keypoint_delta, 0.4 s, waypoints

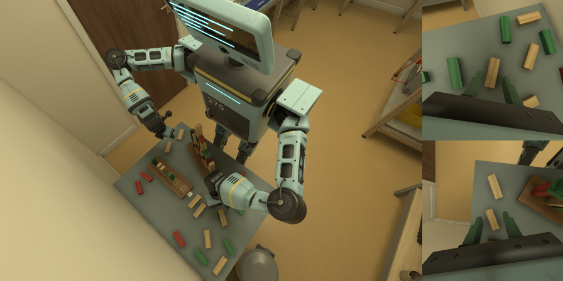R -261 898 548, 9 97 23, 94 -1 -34, 44. L 23 963 154, 14 86 -48, -95 -1 -30, 44. Base. Camera 1009, -2 87 50, 100 3 0

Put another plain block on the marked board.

R500500500 L501531500499499501500499499 B500500500
